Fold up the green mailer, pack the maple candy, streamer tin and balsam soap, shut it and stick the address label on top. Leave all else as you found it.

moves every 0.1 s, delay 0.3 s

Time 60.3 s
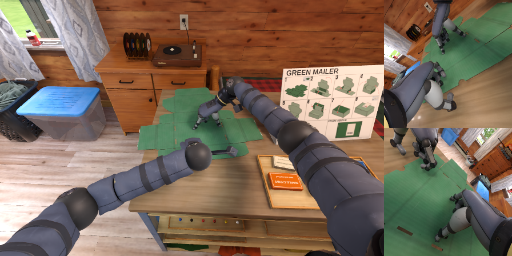C546 R514641386500600502401500484071t515488623i515604624m506544575r490540567l479539560e565586320 L501641343499600509513509401030t516484607i516422608m506456574r490460566l478461559e430606284 E488546

Ri505499500 L497511509
Ri505499500 L498508508
L499506509
Ri505500500 L498507510
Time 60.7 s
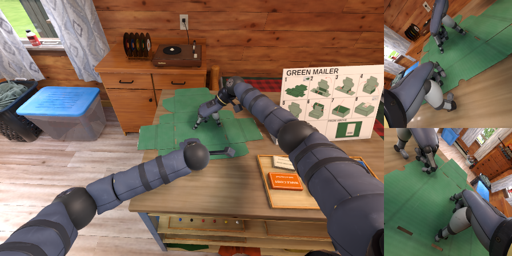C546 R514641386500600502401500484071t515488623i515605624m506544575r490540567l479539560e565586320 L500644345499600509512509401030t516484607i516422608m506456574r490460566l478461559e429606284 E488546

Ri505500500 L498506510
L498506510t501501500
Ri505501500 L498506511500500500500
Rt505509503 L498506512
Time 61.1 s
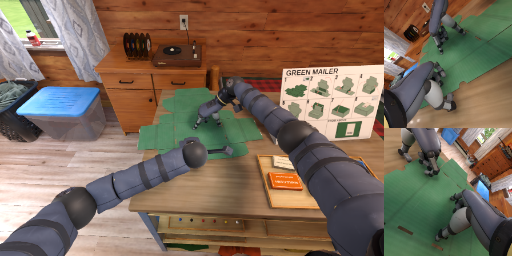C546 R514641386500600502401501485071t515488623i515606624m506544575r490540567l479539560e565586321 L500644347499600509511509401030t516484607i516422608m506456574r490460566l478461559e429606285 E488546

Ri506501500 L498505512t501498500
L498504511502499500500t501496499
Rt506508502 L498502510504499501500t501495499
L498502510505499501500t502493498
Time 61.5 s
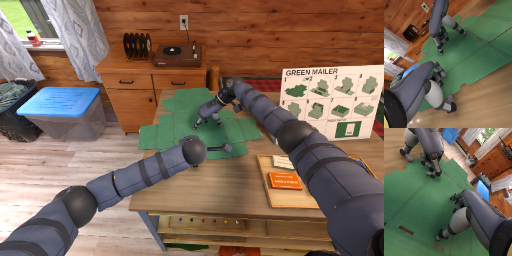C546 R514641386501600503401501485071t514489623i514607623m506544575r490540567l479539560e565586321 L500644349500600508510508401033t515487608i516422608m506456574r490460566l478461559e430605286 E488546

Rt507507502i507502499 L498501510505499501500t501492497
L498501510505500500500t501491497
L499500510505500500500t501491496
Rt507507502 L498500510505499501500t501490496
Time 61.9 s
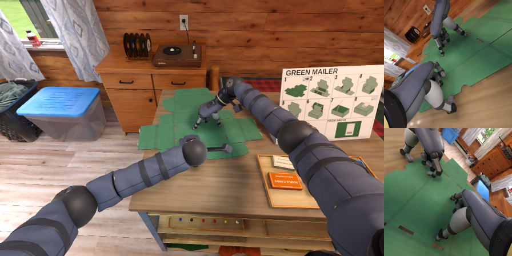C546 R514641386501600503401501485071t514489623i514607623m506544575r490540567l479539560e565586321 L499643350499599511510511401035t515489609i516422608m506456574r490460566l478461559e429605286 E488546

Ri507502499 L498499510506499501500t501490495
Rt507507502i507502499 L499499510506499500500t501490495
Rt508508502 L499499508506499500500t501491495
L499498509505499500500t501492495
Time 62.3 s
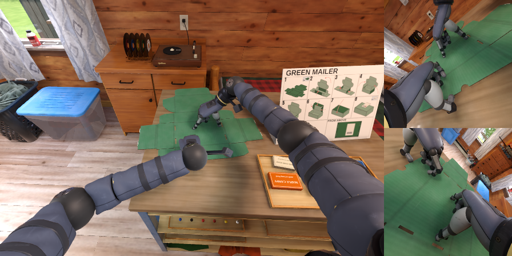C546 R514641386501600503401501485071t514489623i515607623m506544575r490540567l479539560e565586321 L499643349498599517510517402033t516487609i516422608m506456574r490460566l478461559e428606285 E488546

L499498510505499501500t501493495
L500498510506499501500t500493495e499497503
L501500507505499500500t500499498
Rt507508502 L501500502504500500500t499506502
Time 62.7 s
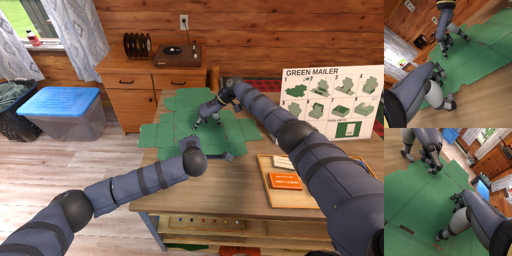C546 R514641386501600503401501485072t514488623i515608623m506544575r490540567l479539560e565586321 L499642349498597524510524403029t516484608i516422608m506456574r490460566l478461559e427607284 E488546

L500499500504500501500t499507503
Rt506507502 L500500501505500501500
L500500501506500501500
Rt506507502i504500500 L500498501510500501500
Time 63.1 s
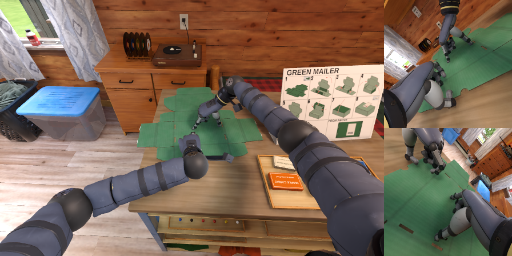C546 R514641386501600502401501485073t516488623i517609623m506544575r490540567l479539560e565585320 L499641351497595531511531406023t517477604i516422608m506456574r490460566l478461559e427606283 E487546

Rt506506502 L500496501513500501500t500501500
L500493501512500501500
Rt506506501 L500490502510500501500
Rt506506501i504500500 L500489505506500501500
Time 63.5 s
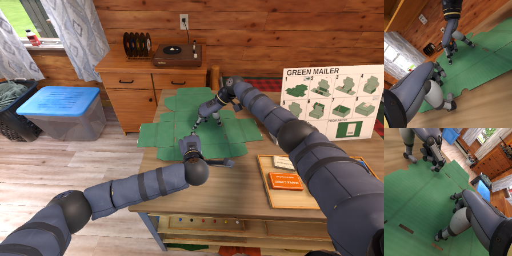C546 R514641386501600502401501485073t516488623i516609623m506544575r490540567l479539560e565585320 L499639351495591541510542410029t516483607i516422608m506456574r490460566l478461559e426607282 E488546

Ri504500500 L500491506503500501500
Rt505506501i504500500 L500495505501500500500
Rt504505501
hold
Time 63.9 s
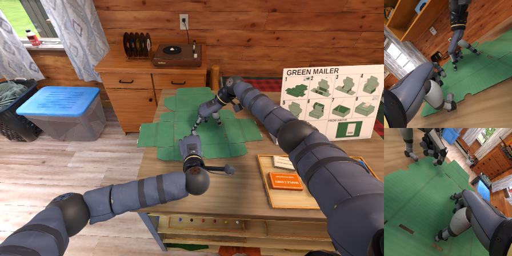C546 R514641386501600502401501484073t515488623i516608623m506544575r490540567l479539560e565586321 L499635351494584555509555417030t516484607i516422608m506456574r490460566l478461559e426608282 E488546

Rt505504500i504499500
Rt504503500
Rt506503500 L500502501496500500500e500497502
Rt503503501i504498501 L501504497490500499500e500496503
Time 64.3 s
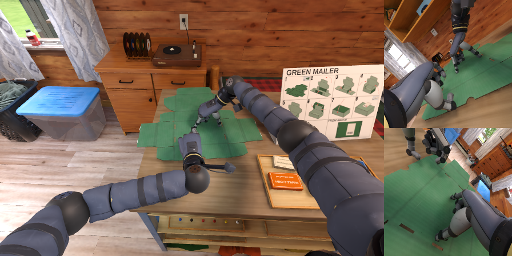C546 R514641386501600502401502484072t515489623i515609622m506544575r490540567l479539560e565585321 L499633352494583556509556418030t516484607i516422608m506456574r490460566l478461559e426607282 E488546

Rt504504501 L501505494485500498500e501497503
Rt505504501 L501506493483500498500e502498502
L501506493482500499500
Rt504504501 L502507494482500498500
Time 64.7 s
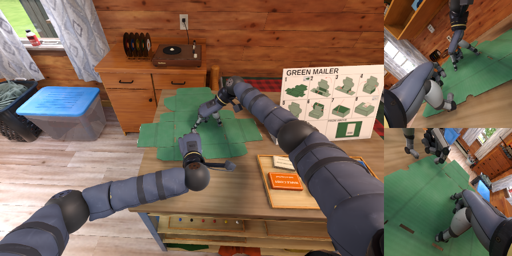C546 R514641386501600502401501484073t515488622i515608622m506544575r490540567l479539560e565586320 L499634350495588548510548413030t516484607i516422608m506456574r490460566l478461559e426607283 E488546

L501510495482500498500
L501515498483500498500
L501515500486500499500
L500509502492500499500
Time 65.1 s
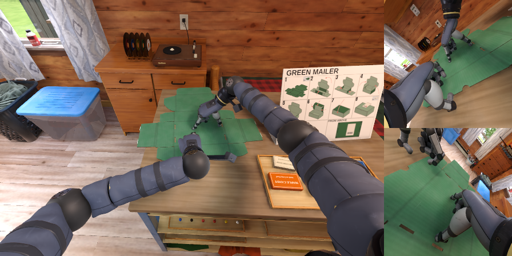C546 R514641386501600502401502484073t515487622i515608623m506544575r490540567l479539560e565586321 L499637346498597524511524404030t516484607i516422608m506456574r490460566l478461559e427606284 E488546

hold
hold
hold
hold
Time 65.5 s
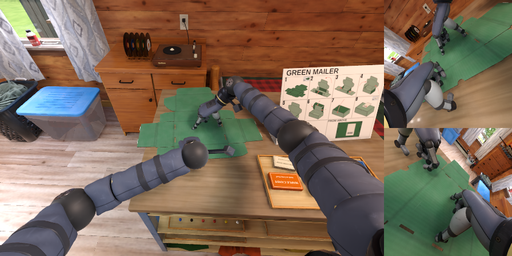C546 R514641386501600502401501484073t515487622i515608623m506544575r490540567l479539560e565586321 L500641344500600508511508401030t516484607i516422608m506456574r490460566l478461559e429606284 E488546

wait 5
L497509508500502500500
L494515513500504500500
Ri505498501 L494513513
L498506510
L500504509e500496504
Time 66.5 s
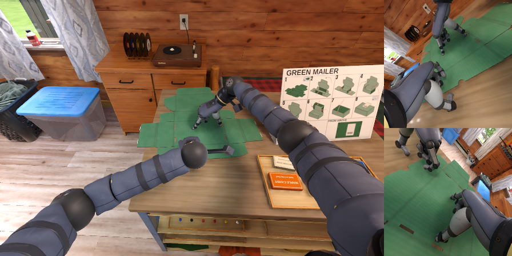C546 R514641386501600502401501484073t515487622i515608623m506544575r490540567l479539560e565586321 L499642345500600509510509401030t516484607i516422608m506456574r490460566l479461559e428606284 E488546

L500504509
L500504509
L499504511
L499504512
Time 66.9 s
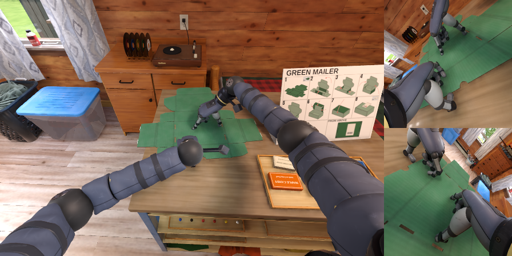C546 R514641386501600502401501484073t515487622i515608623m506544575r490540567l479539560e565586321 L498644349500600509507509401030t516484607i516422608m506456574r490460566l478461559e427606284 E488546

L499505512t501497499
L499504511502500501500t501495499
L498503510503500501500
L498502510504499500500t502493498
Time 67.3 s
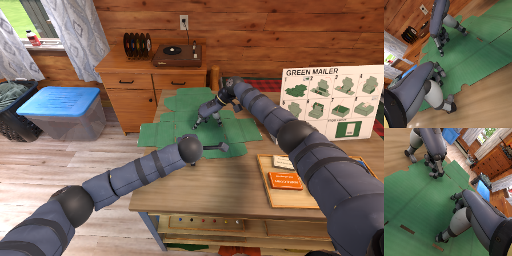C546 R514641386501600503401501485073t514487622i514608623m506544575r490540567l479539560e565586321 L498644351500600508507508401034t515488608i516422608m506456574r490460566l478461559e428605286 E488546

L499501510504499500500t502492497
Ri506498501 L499501510505499500500t502491497
L500500510506499501500t501490496
Ri507498501 L500500509506499501500t501490495
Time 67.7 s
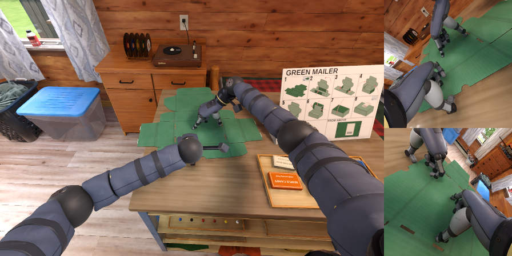C546 R514641386501600503401501485073t513487622i514608623m506544575r490540567l479539560e565586321 L498643351500599511507511401035t515489609i516422608m506456574r490460566l478461559e427605286 E488546

L500500509506500500500t501489495
Ri508499501 L500499510506500500500t501490494
L500498509505499500500
Ri509499501 L500498509505499500500t501492495
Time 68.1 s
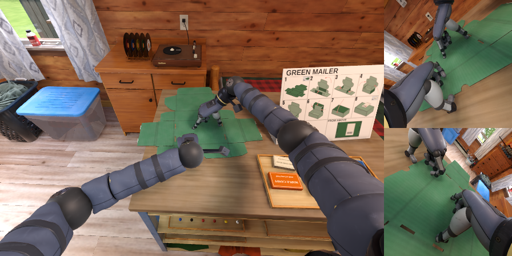C546 R514641386501600503401501485073t513487622i514608623m506544575r490540567l479539560e565586321 L498643351499598517507517402033t516487609i516422608m506456574r490460566l478461559e427606285 E488546

L500498509506499500500t501493495
Rt506505501 L500498509506499500500
Ri510499501 L500498509505499500500t501495496
L500498510505500500500t501496496
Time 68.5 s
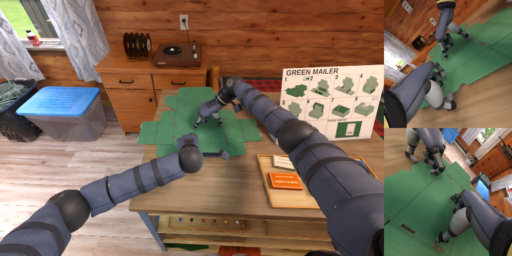C546 R514641386501600503401501485074t513487622i513608623m506544575r490540567l479539560e565586321 L498642351499597523507523403029t516483607i516422608m506456574r490460566l478461559e426607283 E488546

L500499510506500501500
L500499510506499501500t501497497
Ri510498501 L500499509506499500500
Ri510498501 L500497509510499500500t501498498
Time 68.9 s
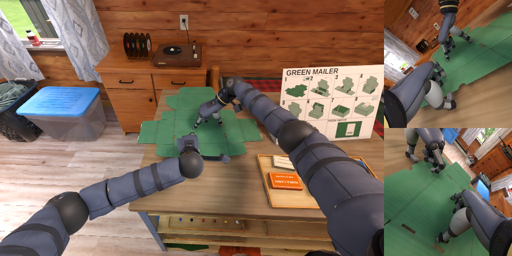C546 R514641387501600503401501485074t513487622i514608623m506544575r490540567l479539560e565586321 L498641351498595531506531405028t516482606i516422608m506456574r490460566l479461559e425607282 E488546

L500495508514499501500e498501498
L500492508514499501500t501498498
L500489510511500500500t501498498
Ri509498501 L500488512508500500500t502499498
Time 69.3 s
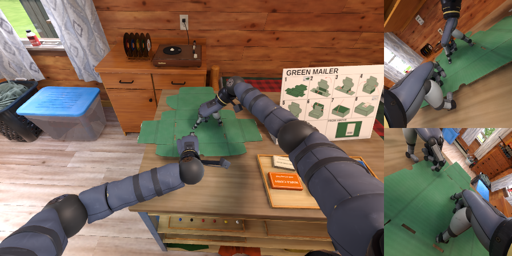C546 R514641387501600503401501485074t513487621i515608623m506544575r490540567l479539560e565586321 L498640351497592540506540409028t516482606i516422608m506456574r490460566l479461559e424609281 E488546

Ri509498501 L500489513505499500500
Ri509498501 L500494512
Lt502500499
L500502509
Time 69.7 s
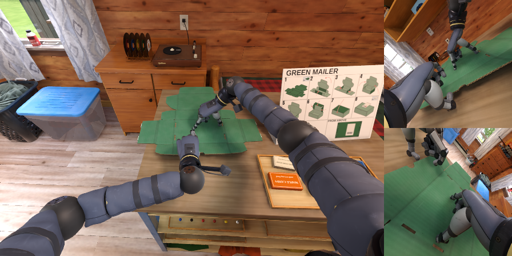C546 R514641387501600503401501485074t513487621i515608623m506544575r490540567l479539560e565586321 L498635352497584554505554416028t516482606i516422608m506456574r490460566l478461559e423609281 E488546

hold
Lt502500499
L500502510t502501499
L499497515
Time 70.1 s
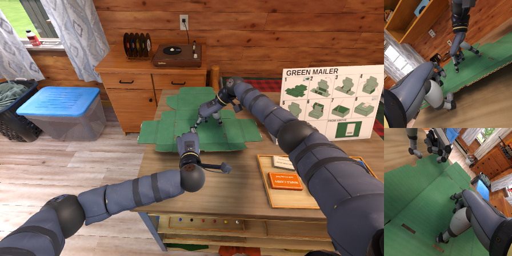C546 R514641387501600503401501485074t513487621i515608623m506544575r490540567l479539560e565586321 L498633353496584555506555417029t516483606i516422608m506456574r490460566l479461559e423608281 E488546

L499491521
L498489528e502488511
L497493532500499500500
Rt507505501 L497499535t503501499
Ri508498501 L498504535498498500500
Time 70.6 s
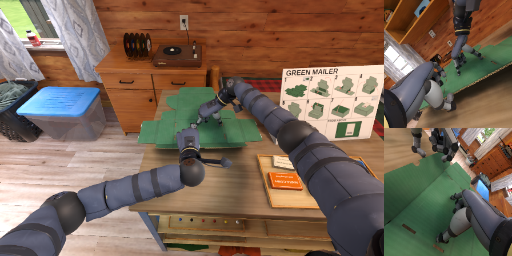C546 R514641387501600503401501485074t512487621i515608623m506544575r490540567l479539560e565586321 L498629356497583555506555417030t515484607i516422608m506456574r490460566l478461559e424607283 E488546

L501511529494494500500t503505501
L504518522491491499500
Rt507505502 L503523521492494499500t503509502
L499517524e511491507
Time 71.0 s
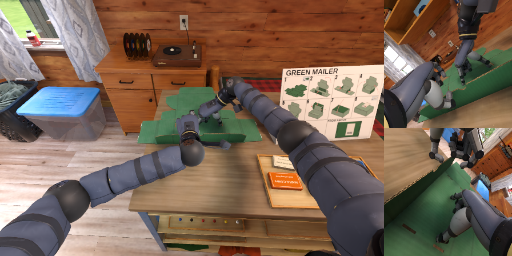C546 R514641386501600503401501485074t512487621i516608623m506544575r490540567l479539560e565586321 L497624367496585553508553416025t516479605i516422608m506456574r490460566l478461559e426602287 E488546

Ri506497501 L497512518499499500500e504490507
Lt500501499
Lt499500499
Ri505499500 Lt498500499
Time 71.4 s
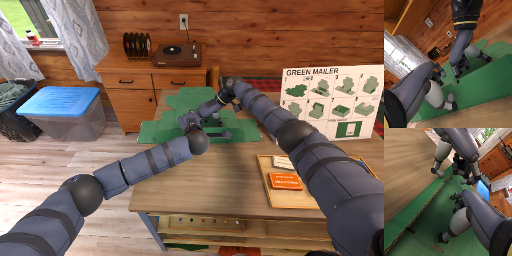C546 R514641386501600503401501485074t514486621i517608623m506544575r490540567l479539560e565586321 L497631374493589545514545412032t519486607i516422608m506456574r490460566l478461559e434600289 E487546

hold
L498501502499502500500t498500499
Rt506505501 L496495500497506499500t498499499
Ri505499500 L494491495494508499500t498499499
L496494485493506499500
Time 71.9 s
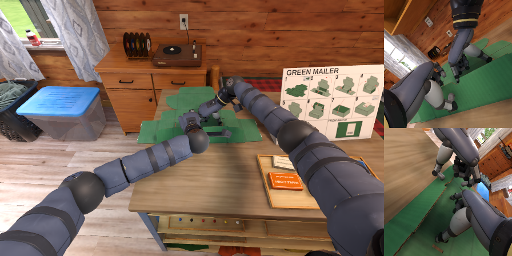C546 R514641386500600502401501485074t514486622i516608623m506544575r490540567l479539560e565586321 L498631374493589544515545412032t518486607i516422608m506456574r490460566l479461559e434598290 E488546

Ri504498500 L500500477494503500500
Rt505505501 L502506474495501500500t499499499
L502509477496500500500e494505495
L502507488
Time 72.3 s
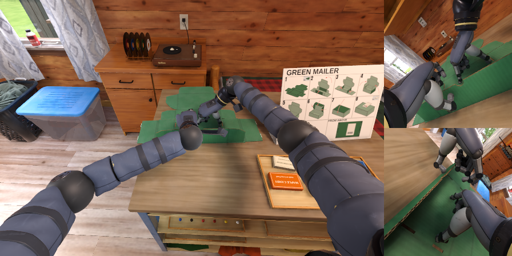C546 R514641386501600502401501485074t514487622i516608623m506544575r490540567l479539560e565586320 L496628370497592539507539408031t516485607i516422608m506456574r490460566l478461559e428597290 E488546

L501503497t501500500
Lt501501500
hold
hold
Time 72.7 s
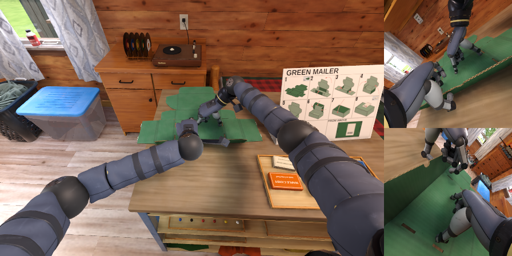C546 R514641386501600502401501484074t513487622i516608623m506544575r490540567l479539560e565586321 L497631361498594534507534406029t515483607i516422608m506456574r490460566l478461559e426600288 E488546

hold
R503519495 L500503503
R503516496e498502498 Le501498498
R503510496i504498500e497497498 Le501495497
R502504495e498492498 Le501491496
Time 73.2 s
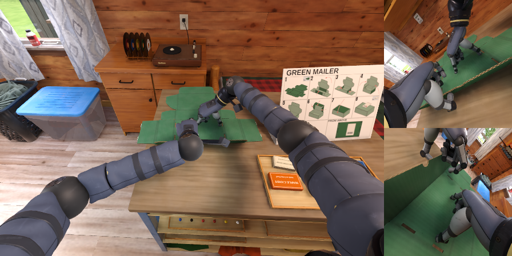C546 R514641386501600502401501484074t514487621i516608623m506544575r490540567l479539560e565586320 L497631360498594534507534406030t516484607i516422608m506456574r490460566l478461559e425600288 E488546

R502497496e499488498 Le501489496
R502489497e499483499 Le502488496
R501484499t498498501i501501499e499481500 Le502488495
R500482500t497497501i498503499e499481500 Le502488495
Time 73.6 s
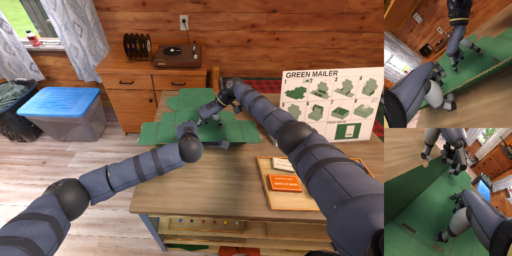C546 R514643385501600501401502484072t515489622i516608623m506544575r490540567l479539560e565586319 L497634360498594534507534406030t516484607i516422608m506456574r490460566l479461559e426600286 E488546

R499484500i496503499e499484500 L500500499e502489496
R499487500t498499500e500487500 Le502491497
R500491499e500491500 L501500500e501494498
hold
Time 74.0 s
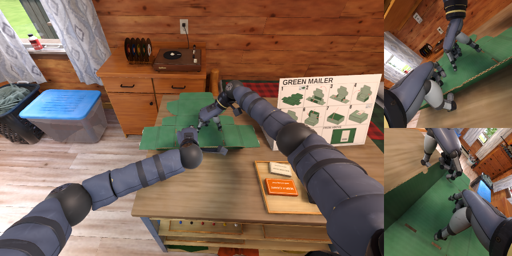C546 R515646384503600500401503484069t517489623i518603625m506544575r490540567l479539560e564587319 L497642360498594534507534406030t516484607i516422608m506456574r490460566l478461559e427604284 E488546

R500499500 L500500500
hold
hold
hold
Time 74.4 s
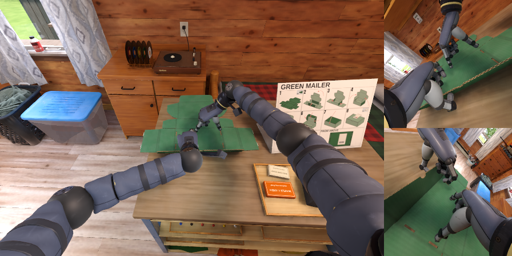C546 R515646384503600500401503484072t515488623i515605624m506544575r490540567l479539560e565587319 L497646360498594534507534406030t516484607i516422608m506456574r490460566l479461559e427605283 E488546

hold
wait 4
R503495498500507502500t500505502i500492502 L497501500499503498500t500498500i500503500
R506491497499514505500t500513502i500484501 L494501500498506496500t501488499i501512500
R509489496499517506500t500512501i500484498 L493501500497507495500i501512500
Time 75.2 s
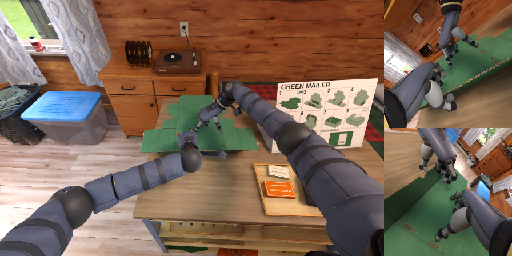C546 R515646384503600500401503484072t515488623i515605624m506544575r490540567l479539560e564587319 L497646360498594534507534406030t516484607i516422608m506456574r490460566l479461559e427605283 E488546

R508488495500516506500t500510499i500489492 L494501500497507495500t501494500i502512500
R508488495500516506500t500508494i501488483 L494501501497507495500t500504500i500499499
R508489496499516507500t500510488i501490486 L493501501497507495500t500496498i501505497m500500498r500500498l500500498
R508489496499516507500t501511483i501490491 L493502500497507495500t501487495i502511494m500500497r500500497l501500497
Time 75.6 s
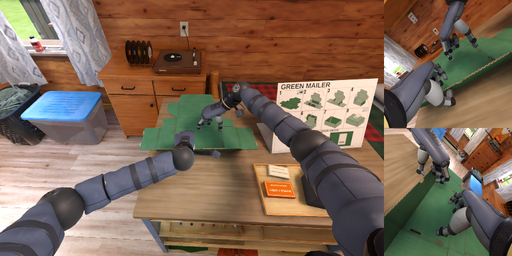C546 R517642382496600500400496503050t515500625i515588623m506544575r490540567l479539560e574590315 L495647360505595530501530405015t517474606i517433608m506456574r490460566l479461559e422605282 E488546

R508489495499517506500t501510487i501491498 L493502500497507495500t502482494i503515493m500500497r500500497
R508488495499517506500t501512493i501495499 L494501500497507495500t502488496i502510496m500500497r500500497l501499497
R508488495500516506500t500506500i500499500e524498485 L494501500497507495500t501490497i501508499m500500497r500500497
R508488496500516506500t500504499i501494498m500500498r500500498l500500499 L494502500497507495500t501493498i500504501m500500497r500500497l500500498
